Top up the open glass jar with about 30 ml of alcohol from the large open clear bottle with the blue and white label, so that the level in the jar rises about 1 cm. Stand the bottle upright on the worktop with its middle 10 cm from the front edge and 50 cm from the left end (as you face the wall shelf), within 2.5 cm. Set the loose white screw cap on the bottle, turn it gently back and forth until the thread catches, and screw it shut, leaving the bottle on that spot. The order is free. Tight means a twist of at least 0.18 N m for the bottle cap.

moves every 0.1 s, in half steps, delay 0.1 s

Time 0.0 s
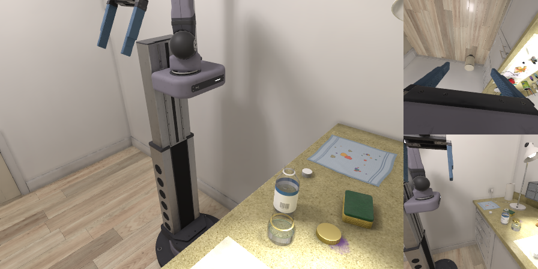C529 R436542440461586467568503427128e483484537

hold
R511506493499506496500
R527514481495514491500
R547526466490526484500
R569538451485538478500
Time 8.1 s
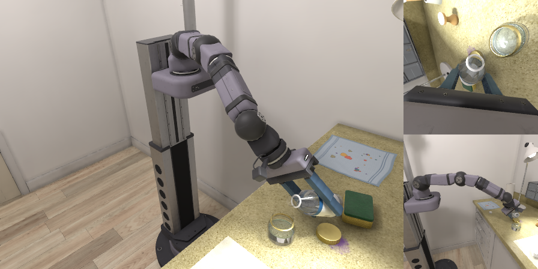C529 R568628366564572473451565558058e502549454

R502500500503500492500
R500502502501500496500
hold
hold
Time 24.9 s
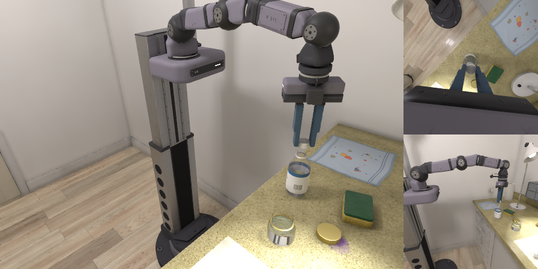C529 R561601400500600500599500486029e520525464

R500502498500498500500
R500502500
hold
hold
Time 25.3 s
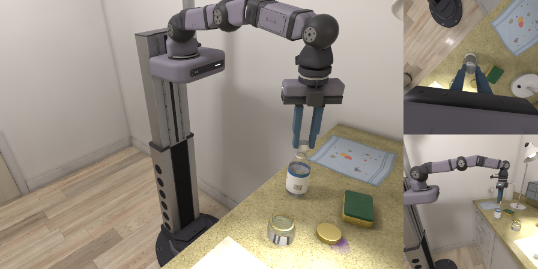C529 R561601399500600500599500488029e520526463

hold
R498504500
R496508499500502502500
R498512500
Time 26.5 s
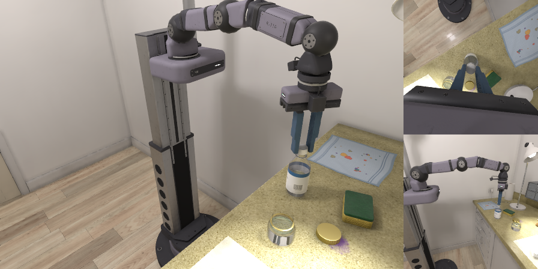C529 R560604399500600500600500507029e520527463

R500506500500532500500
R500508500500506500500
R500508500500484500500
R500508500500496500500
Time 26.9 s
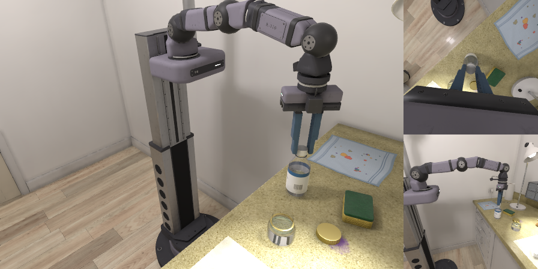C529 R560605399500600500600500494029e520527463

R500508500500518500500
R500508500500518500500
hold
hold
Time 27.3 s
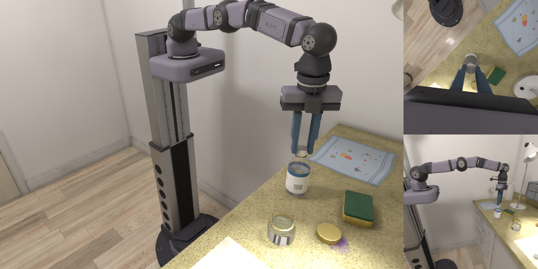C529 R560605399500600500599500487029e520527463

R500508498502504500500
R500514498502522500500
R500520500500544500500
R500524500500566500500
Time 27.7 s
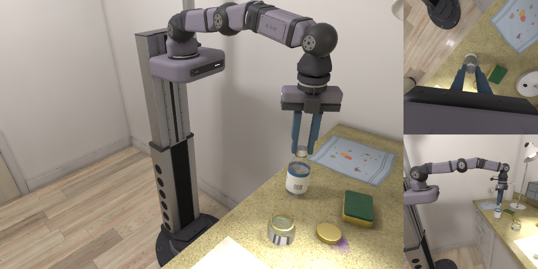C529 R560605399500600500597500476029e520529463

R502528500502580500500
R502532498502586500500
R502534498502586500500
R502536500502586500500
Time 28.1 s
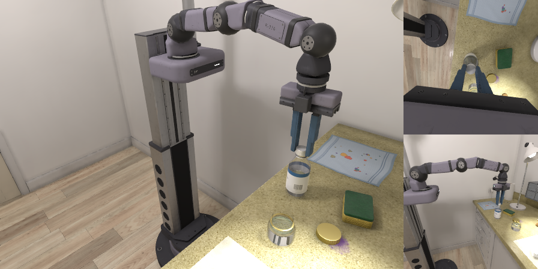C529 R560606399500600499567499426029e520529463

R502536498502586502500
R502536498502586502500
R502536498502586500500
R500536498502586500500
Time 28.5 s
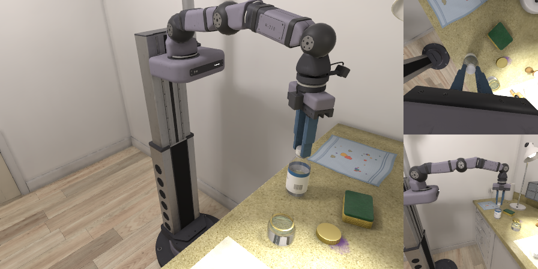C529 R560606399500600499510499401029e520529463

R500536498502586500500
R503536496504586503500
R501538496504588503500
R500538498502586502500
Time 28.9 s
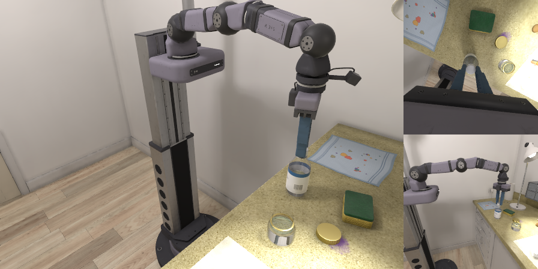C529 R560606399501600499449500414029e520529463

R498536500502586502500
R500536498504588503500
R500538498504588501500
R498538498502586500500
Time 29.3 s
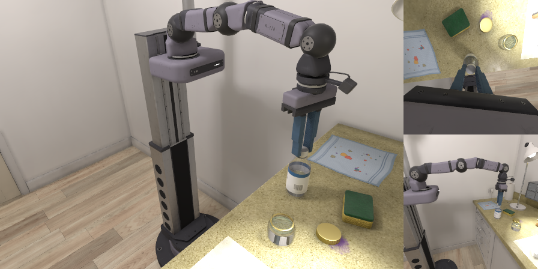C529 R560606399500600499407500462029e520529463

R498538500504586503500
R500538500504586503500
R500538500504586501500
R498538500504586501500
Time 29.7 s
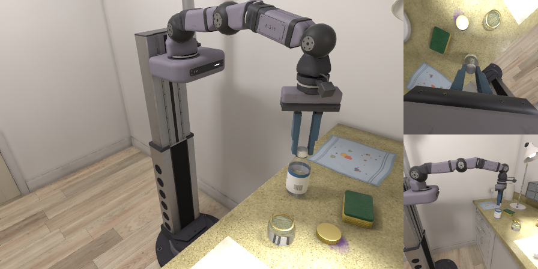C529 R560606399500600498403500525029e520529463

R498536500504586501500
R498538500504586501500
R500538500504586501500
R498538500504582501500
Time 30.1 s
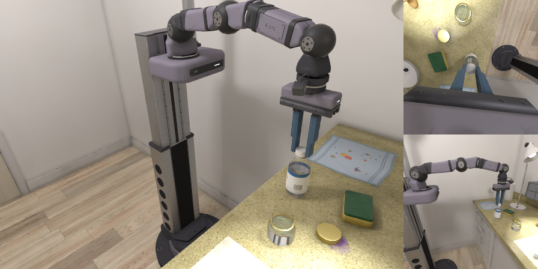C529 R560606399500600499437501577029e520528463

R498538498504572501500
R498538498504562501500
R498538500502556502500
R496538499502550502500
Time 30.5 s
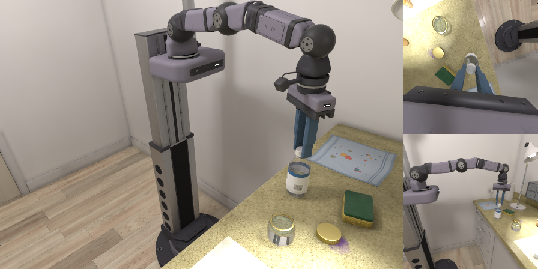C529 R561606399501600499483501599029e520529463

R496538501504544503500
R496538501504542503500
R495538503504542503500
R497538504504542501500
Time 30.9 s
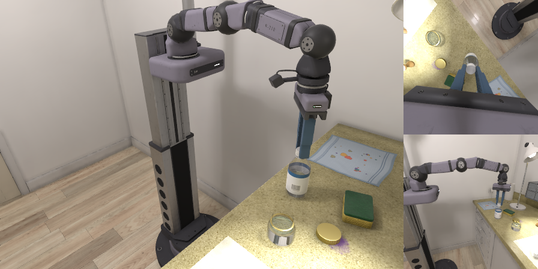C529 R560606398501600498515502599029e520528463

R497540504504542501500
R499538504504540503500
R499538504506538503500
R499540504506534503500
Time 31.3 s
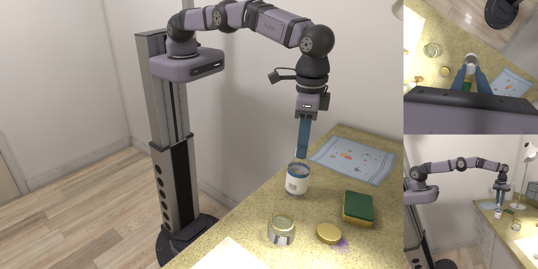C529 R560606399501600498543501590029e520528463

R499540504504522503500
hold
hold
R497538504
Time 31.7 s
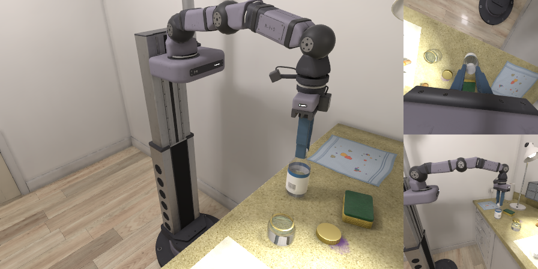C529 R560606399501600498553501584029e520528463

R497530504
R497520504
R497514504
R497512504
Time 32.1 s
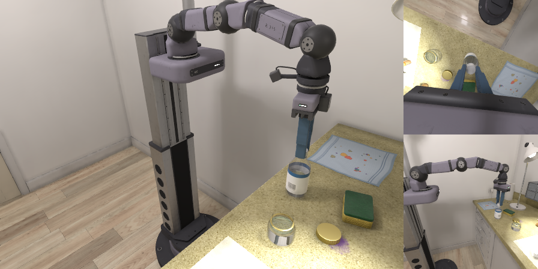C529 R560606398501600499554501584029e520528463

R497510504
hold
hold
R500502502502500500500
